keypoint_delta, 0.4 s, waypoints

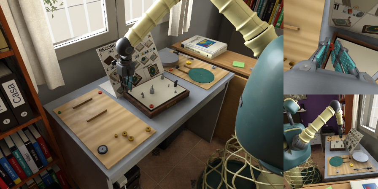R -89 628 889, -3 100 3, 75 0 67, 16. Base. Camera 734, -1 61 79, 100 1 0

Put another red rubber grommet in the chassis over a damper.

R520509526512500513489500492 B500500500
